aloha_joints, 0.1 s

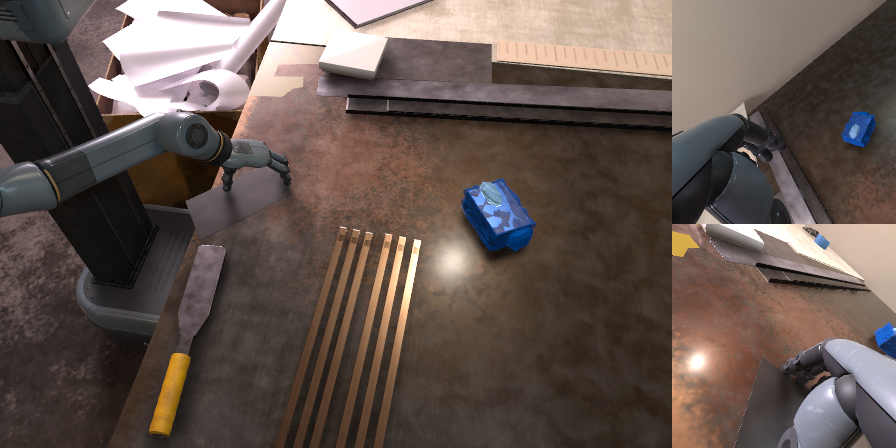R joints -1 48 -56 119 2 -43 41, 388 -89 15, -1 6 -100, 85 52 2, 96, tips 17 -13 122, 29 106 123, 6 107 125, -18 107 121. L joints 88 61 -56 119 73 -94 75, 550 65 503, 0 0 -100, -100 0 0, 96, tips 17 13 122, 29 -106 123, 6 -107 125, -18 -107 121. Torso joints 735. Camera 687 -806 868, -10 59 -80, 99 17 -1
[1.542, 1.063, -0.976, 2.084, 1.277, -1.642, 1.317, 1.00, 0.017, 0.013, 0.122, 0.029, -0.106, 0.123, 0.006, -0.107, 0.125, -0.018, -0.107, 0.121, -0.012, 0.834, -0.980, 2.070, 0.043, -0.756, 0.712, 1.00, 0.017, -0.013, 0.122, 0.029, 0.106, 0.123, 0.006, 0.107, 0.125, -0.018, 0.107, 0.121, 0.735]

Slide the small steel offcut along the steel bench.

[1.543, 1.061, -0.977, 2.081, 1.276, -1.642, 1.316, 1.00, 0.017, 0.013, 0.122, 0.029, -0.106, 0.123, 0.006, -0.107, 0.125, -0.018, -0.107, 0.121, -0.015, 0.839, -0.981, 2.070, 0.049, -0.769, 0.715, 1.00, 0.017, -0.013, 0.122, 0.029, 0.106, 0.124, 0.006, 0.102, 0.126, -0.018, 0.107, 0.121, 0.735]
